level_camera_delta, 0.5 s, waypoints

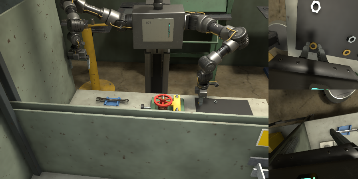R -398 815 1362, 0 100 0, 100 0 -7, 110. L 388 1003 1177, 0 100 0, -14 0 -99, 26. Camera 1019, -2 60 80, 100 4 0

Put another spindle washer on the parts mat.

R500500500 L500500500500500500515
